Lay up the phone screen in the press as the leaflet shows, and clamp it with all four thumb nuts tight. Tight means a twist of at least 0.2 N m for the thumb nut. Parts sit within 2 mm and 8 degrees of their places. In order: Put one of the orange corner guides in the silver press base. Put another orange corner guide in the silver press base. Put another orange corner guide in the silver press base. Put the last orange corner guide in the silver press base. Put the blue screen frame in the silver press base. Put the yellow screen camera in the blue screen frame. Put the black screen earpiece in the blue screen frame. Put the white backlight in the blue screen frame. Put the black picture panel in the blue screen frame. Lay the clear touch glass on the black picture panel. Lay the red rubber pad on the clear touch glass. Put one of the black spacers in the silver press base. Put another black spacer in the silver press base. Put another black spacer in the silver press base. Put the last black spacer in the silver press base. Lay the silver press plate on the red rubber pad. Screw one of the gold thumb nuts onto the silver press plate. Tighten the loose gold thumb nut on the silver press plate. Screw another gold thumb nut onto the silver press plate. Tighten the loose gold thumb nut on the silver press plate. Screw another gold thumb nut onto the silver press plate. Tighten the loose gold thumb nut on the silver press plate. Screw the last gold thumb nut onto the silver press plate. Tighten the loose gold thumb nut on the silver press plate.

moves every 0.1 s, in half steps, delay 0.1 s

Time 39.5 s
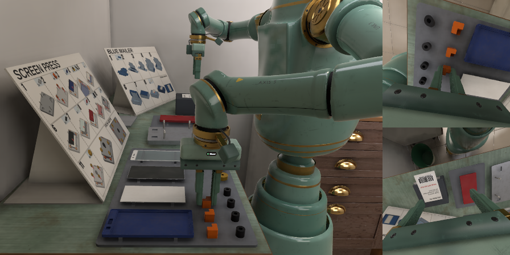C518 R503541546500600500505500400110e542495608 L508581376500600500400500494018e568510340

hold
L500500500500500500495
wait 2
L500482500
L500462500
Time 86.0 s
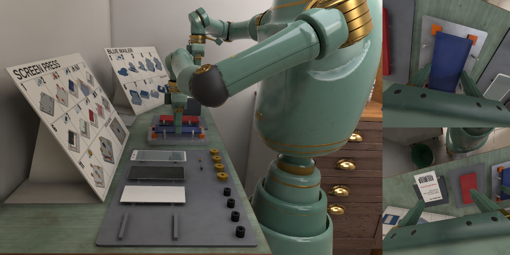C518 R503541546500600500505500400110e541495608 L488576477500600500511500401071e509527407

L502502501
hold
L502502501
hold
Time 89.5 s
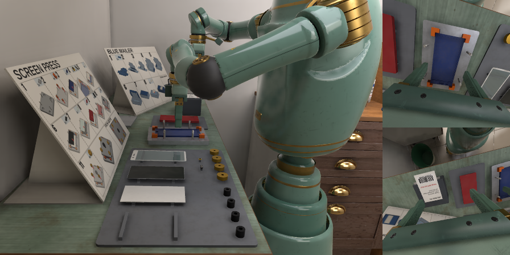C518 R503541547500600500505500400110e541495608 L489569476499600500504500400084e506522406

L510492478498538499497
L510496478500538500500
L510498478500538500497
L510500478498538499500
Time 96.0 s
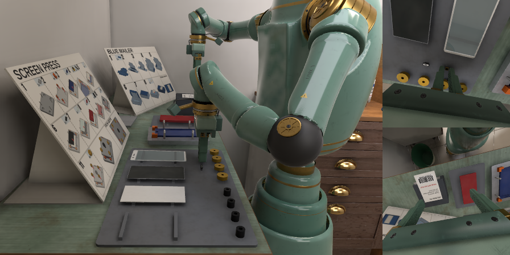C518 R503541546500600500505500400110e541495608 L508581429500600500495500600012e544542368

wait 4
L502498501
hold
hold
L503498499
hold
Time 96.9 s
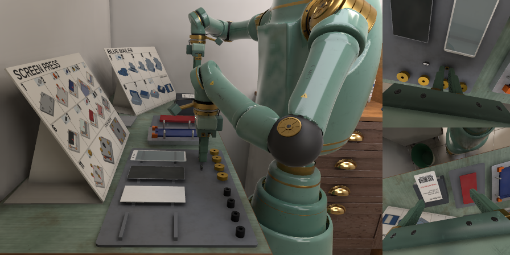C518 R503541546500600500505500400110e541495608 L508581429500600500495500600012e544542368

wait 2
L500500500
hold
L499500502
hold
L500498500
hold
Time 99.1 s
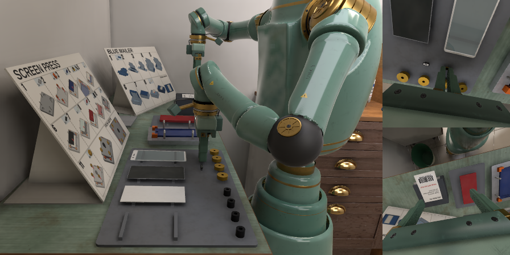C518 R503541546500600500505500400110e541495608 L508581429501600500495500600006e544542368

hold
hold
L501500498500500500509
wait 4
L502486501
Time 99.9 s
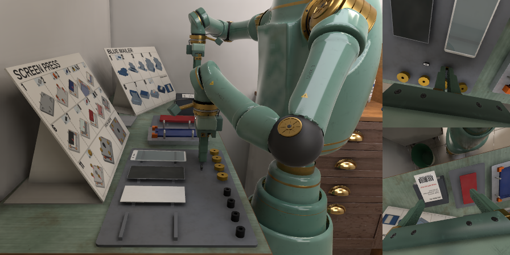C518 R503541546500600500505500400110e541495608 L508581429501600500495500600007e544542368

L503470499
L503458499
L499452502500500500500
L488454514
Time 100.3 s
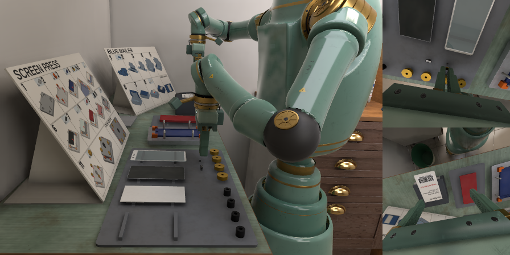C518 R503541546500600500505500400110e541495608 L508575429500600500495500600007e540538366

L477464530
L466480547500498500500e448492542
L458490556e451502554
L455496556500498500500e455504559
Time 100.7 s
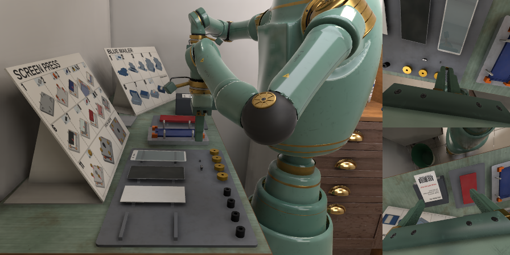C518 R503541546500600500505500400110e541495608 L503568435500600500494500600007e530533370

L455498556e456496555
L454498558502498501500e456486550
L451496559502496501500e462488556
L452496557
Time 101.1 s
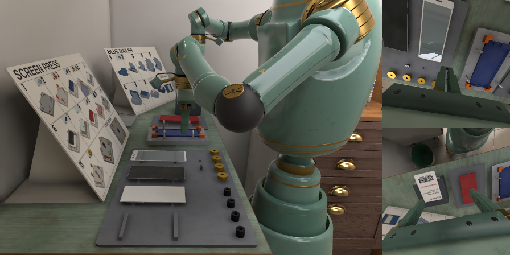C518 R503541546500600500505500400110e541495608 L493568447501600500493500600007e519531383

L454498558501498503500
L455500559
L455500559502498501500
L456504555
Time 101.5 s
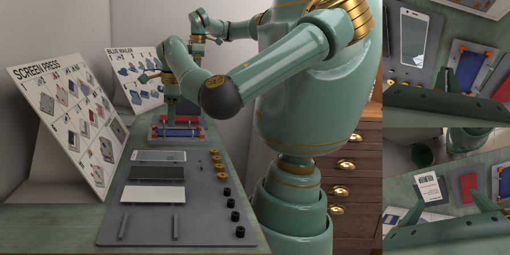C518 R503541546500600500505500400110e541494608 L483567460501600499491501600007e513530397

L460508548501498503500
L473518533e505518547
L484528516
L494532506
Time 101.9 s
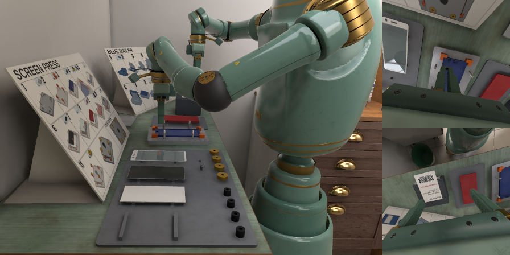C518 R503541547500600500505500400110e541495608 L475569470501600499489501599007e511531410

L497528501
L501522498
L501514498
hold
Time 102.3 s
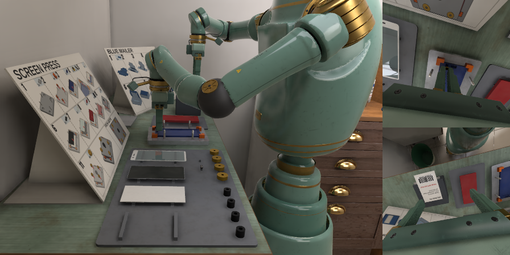C518 R503541546500600500505500400110e541495608 L474575471500600500489500599007e514535412

hold
hold
L500500500
L500502500
L502504501
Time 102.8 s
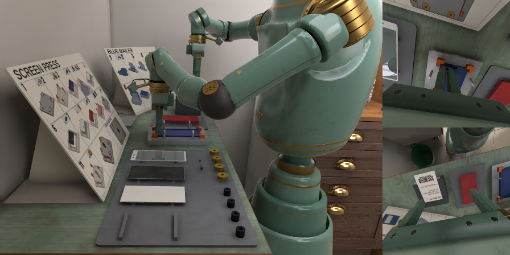C518 R503541547500600500505500400110e541495608 L474576471500600500489500599007e514535412

L502504501
L502504501
hold
L500502500
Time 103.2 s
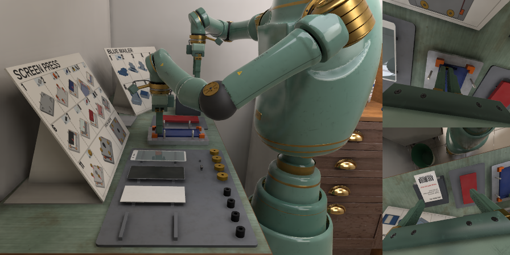C518 R503541547500600500505500400110e541495608 L474577471500600500489500599007e514536413

L500502500
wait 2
L500500500
L500502500
L500502500
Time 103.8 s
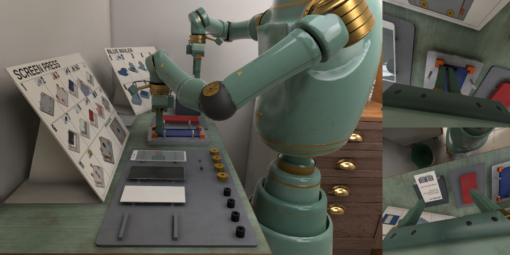C518 R503541546500600500505500400110e541495608 L474578471500600500489500599007e514536413

L500502500
L501502498
L501504498
hold
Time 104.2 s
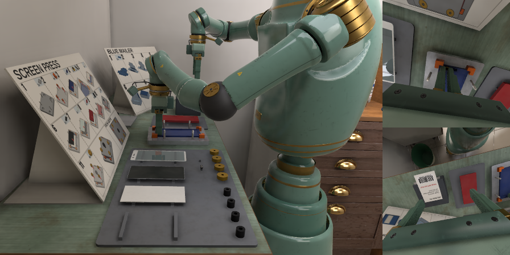C518 R503541547500600500505500400110e541495608 L474579471500600500489500599007e515536413

L500504500
hold
L500506500
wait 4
L501504498
hold
hold
hold
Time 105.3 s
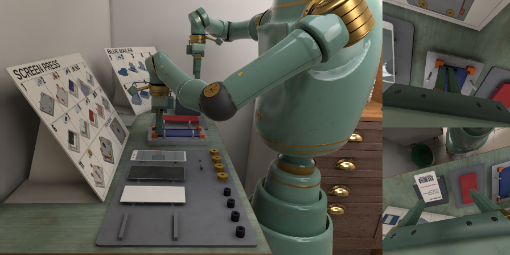C518 R504541546500600500505500400110e541495608 L474579471500600500489500599007e515536413

L502504497
L504504498
hold
hold
L503504499
hold
hold
hold
L501504498
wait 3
L502504497
hold
hold
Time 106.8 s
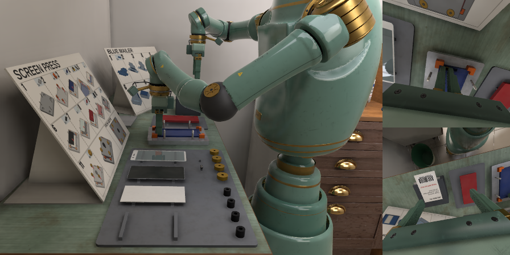C518 R503541547500600500505500400110e541495608 L474579471500600500489500599007e515536413

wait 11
L501502498
hold
hold
hold
L499500497
hold
L501500498
hold
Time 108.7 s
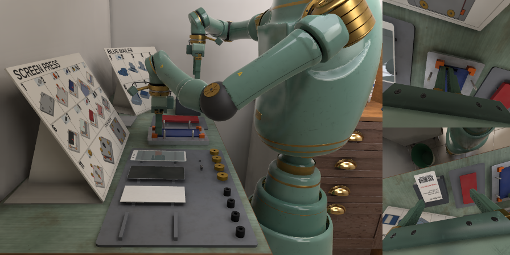C518 R503541547500600500505500400110e541495608 L474579471500600500489500599007e515536413

hold
hold
hold
hold
hold
hold
hold
L502502501
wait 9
L503504499
hold
L501504498
hold
hold
hold
L502502501
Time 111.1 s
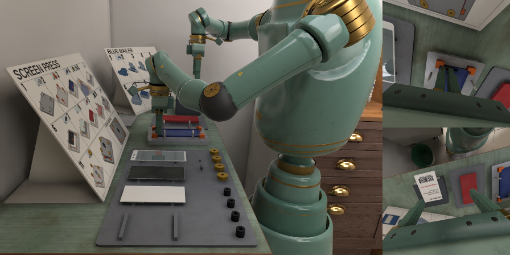C518 R503541547500600500505500400110e541495608 L474579471500600500489500599007e515536412

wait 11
L502500501
hold
hold
hold
hold
L500498500
hold
L502500501
L502500501
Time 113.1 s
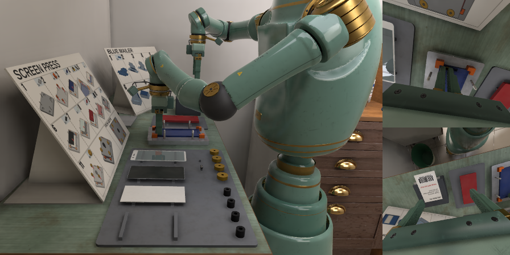C518 R503541547500600500505500400110e541495608 L474579471500600500489500599007e515536413

hold
hold
hold
L500500500
L500502500
L500504500
hold
hold
L501504498
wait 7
L502504497
hold
hold
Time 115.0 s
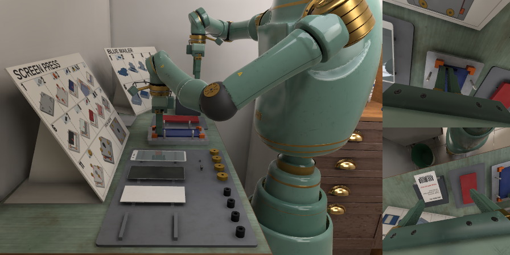C518 R503541547500600500505500400110e541495608 L474579471500600500489500599007e515536413

hold
hold
L501502498
hold
hold
hold
L501502496
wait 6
L501504496
hold
hold
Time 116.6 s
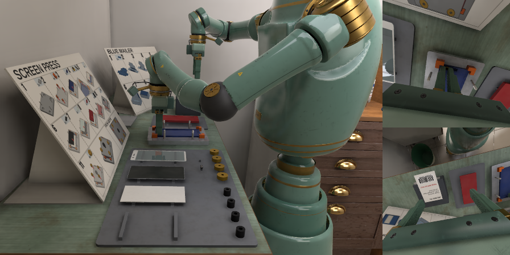C518 R503541547500600500505500400110e541495608 L474579471500600500489500599007e515536412

hold
L502502497
hold
L501504496
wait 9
L502504497
hold
L501502498
hold
hold
L500502500
hold
hold
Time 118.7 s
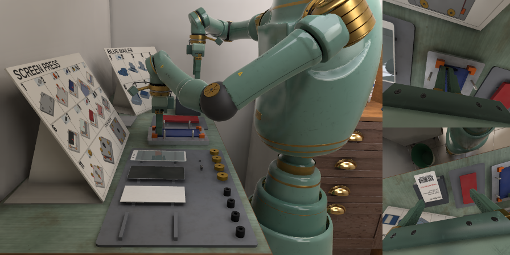C518 R504541546500600500505500400110e541495608 L474579471500600500489500599007e515536412

L500504500
hold
L499504502
L501504503
L501504503
L499504502
hold
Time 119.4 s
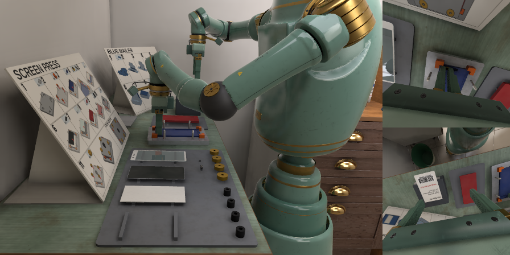C518 R504541546500600500505500400110e541495608 L474579471500600500489500599007e515536413

R500500500 L500504500
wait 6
L499504502
hold
hold
hold
hold
L499502502
hold
hold
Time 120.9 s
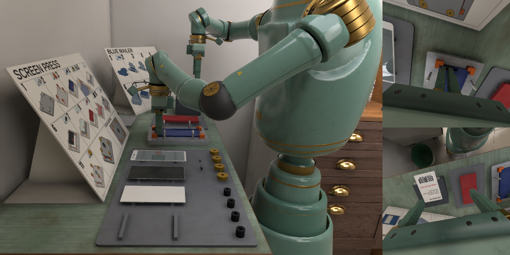C518 R504541546500600500505500400110e541495608 L474579471500600500489500599007e514536413

L499502502
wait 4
L498500503
hold
hold
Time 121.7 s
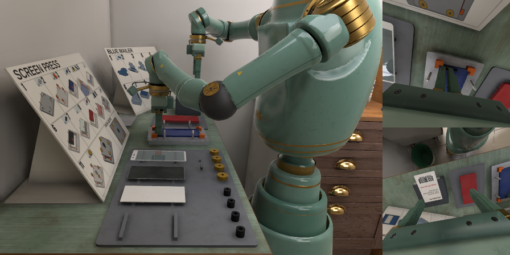C518 R504541546500600500505500400110e541495608 L473579471500600500489500599007e514536413

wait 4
L501500498
hold
hold
L503500499
hold
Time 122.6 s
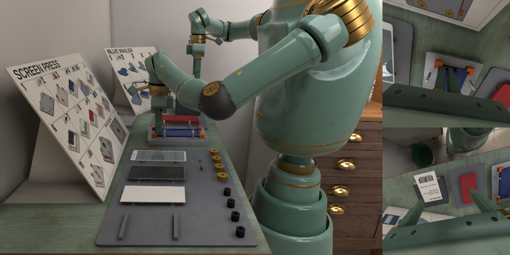C518 R503541546500600500505500400110e541495608 L473579471500600500489500599007e514536413

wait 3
L503498499
hold
L501500498
hold
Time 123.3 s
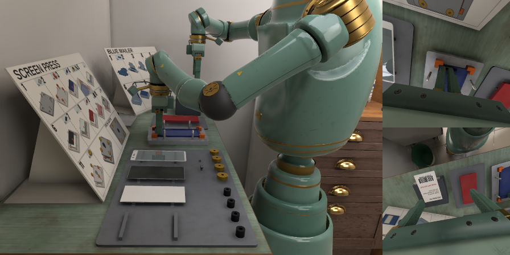C518 R503541546500600500505500400110e541495608 L474579471500600500489500599007e514536413

hold
hold
L500498500
hold
hold
L500498500
L500496500
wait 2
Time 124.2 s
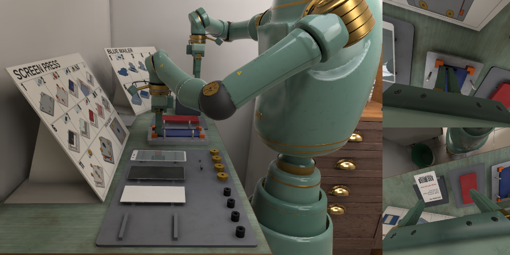C518 R503541546500600500505500400110e541495608 L473578471500600500489500599007e514536413

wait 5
L501498498
hold
hold
L501500498
hold
hold
hold
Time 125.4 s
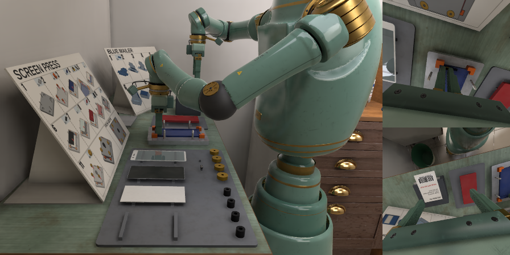C518 R503541546500600500505500400110e541495608 L474578471500600500489500599007e514536412

L503500499
hold
L501502498
hold
hold
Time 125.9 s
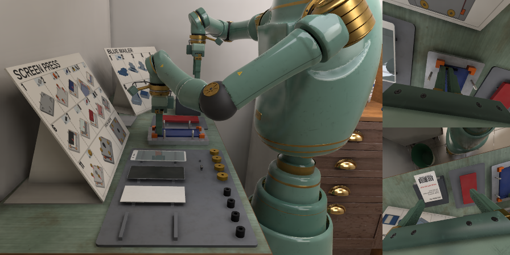C518 R503541546500600500505500400110e541495608 L474579471500600500489500599007e514536412

L502500501
hold
L503502499
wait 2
L500500500
hold
L500502500
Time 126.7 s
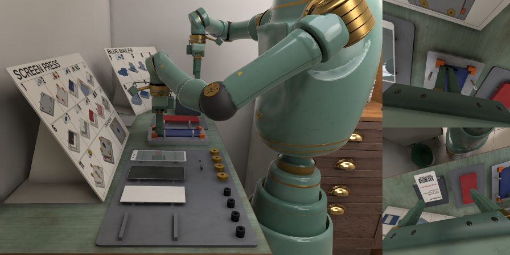C518 R503541546500600500505500400110e541495608 L474579471500600500489500599007e515536412

hold
L501504498
hold
hold
L500504500
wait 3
L498504499
hold
L497506501
L499506502
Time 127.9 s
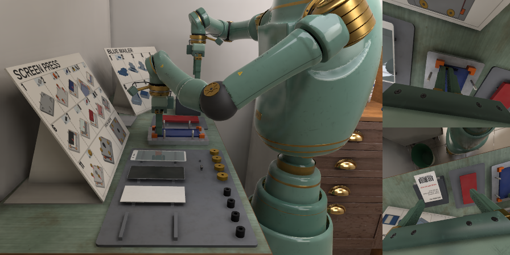C518 R504541546500600500505500400110e541495608 L474579471500600500489500599007e515536412

L499506502
hold
L498504503
hold
L496506502
hold
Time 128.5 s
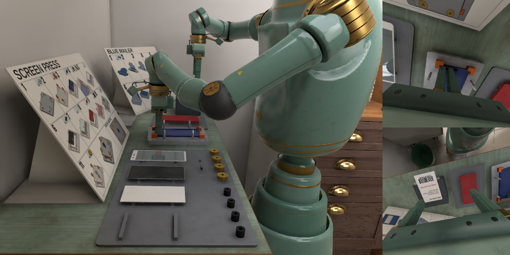C518 R504541546500600500505500400110e541495608 L474579471500600500489500599007e514536413

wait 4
L495506504
hold
L498506503
hold
hold
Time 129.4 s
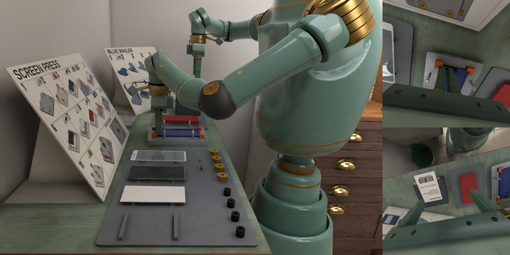C518 R504541546500600500505500400110e541495608 L473579471500600500489500599007e514536413

hold
hold
L499506502
hold
L500506500
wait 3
L501506498
L502504497
hold
hold
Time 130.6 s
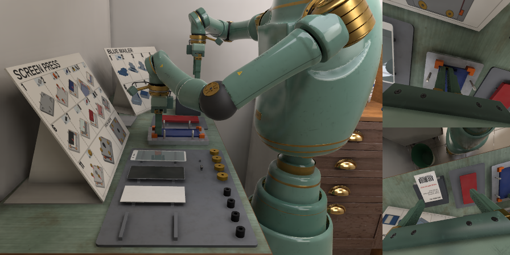C518 R504541547500600500505500400110e542495608 L473579471500600500489500599007e514536413

L504504498
hold
L502504497
L502506497
L502504497
hold
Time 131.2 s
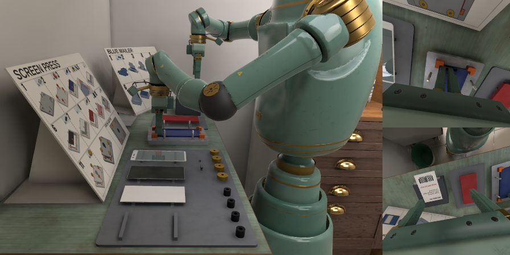C518 R504541547500600500505500400110e542495608 L474579471500600500489500599007e515536412

L502504497
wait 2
L505504496
hold
L502504497
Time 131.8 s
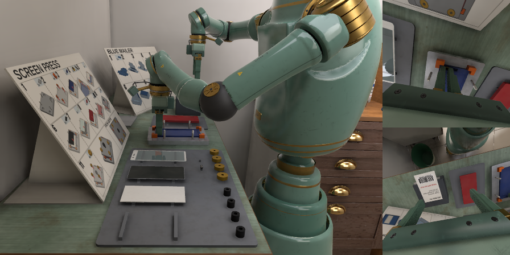C518 R503541547500600500505500400110e541495608 L474579471500600500489500599007e515536412

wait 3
L499504497
hold
hold
L500504500
hold
L497504501
hold
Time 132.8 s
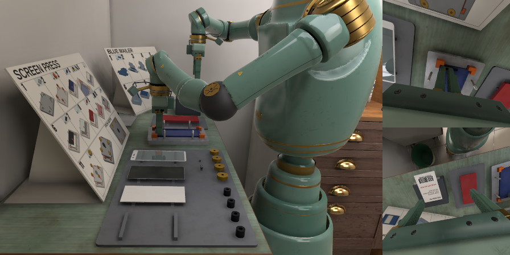C518 R504541546500600500505500400110e541495608 L474579471500600500489500599007e515536412

L499504502
L499504502
hold
L501504503
hold
L498504503
hold
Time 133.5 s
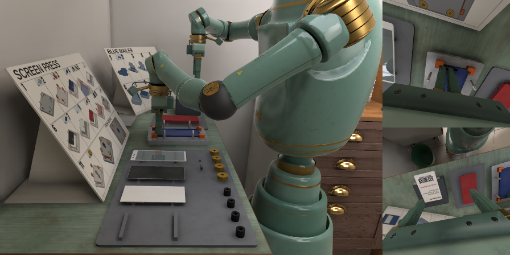C518 R504541546500600500505500400110e541495608 L474579471500600500489500599007e514536413

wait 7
L501504503
hold
hold
hold
L502504501
hold
hold
L502504501501500498514
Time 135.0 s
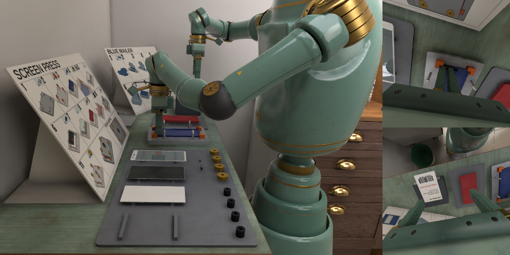C518 R504541546500600500505500400110e541495608 L474579471500600500489500599007e514536413

L502504501501500498505
L500504500500500500497
hold
L501504498500500500497
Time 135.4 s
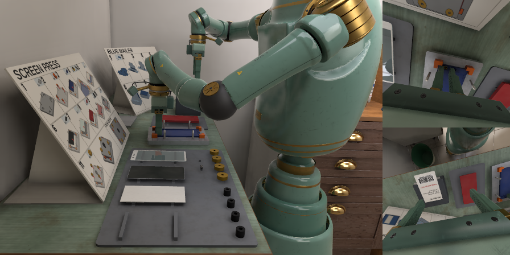C518 R504541547500600500505500400110e542495608 L474579471500600500489500599017e514536413

hold
L501504498500500500497
hold
hold
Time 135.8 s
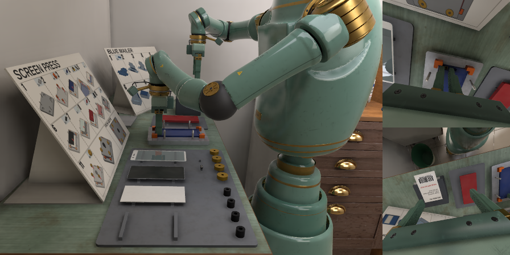C518 R504541546500600500505500400110e541495608 L474579471500600500489500599011e514536413

L501498498e502504504
L501490498
L502474501
L504462498500500500504
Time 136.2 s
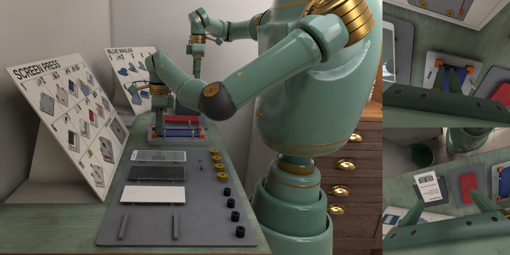C518 R503541546500600500505500400110e541495608 L474577471500600500489500599011e515536413

L511456483
L522456464
L535474444
L546492428500502500500
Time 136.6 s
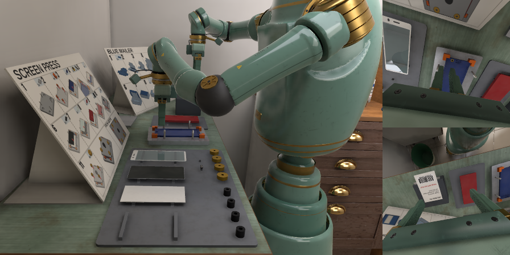C518 R503541546500600500505500400110e541495608 L477568466499600501489499599015e512532407

L553500418499504497500e530508412
L556502417499504497506
L555502419
L555502419498502499500
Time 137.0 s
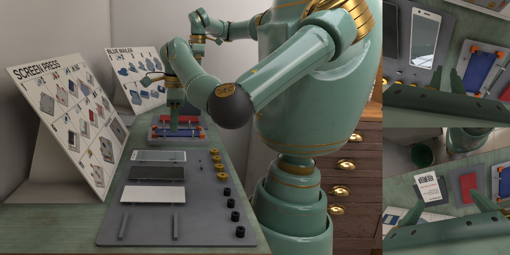C518 R503541546500600500505500400110e542495608 L488568449499600501492499600021e518533388

L554500420
L554498420499502497500e558496425
L551498421499504497500
L551504421498504499504
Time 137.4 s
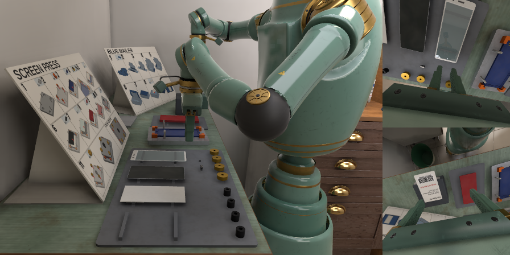C518 R503541546500600500505500400110e542495608 L499568432500600501493499600021e529532370

L546512428
L536520440498502499497
L520526463
L506530487e529520500
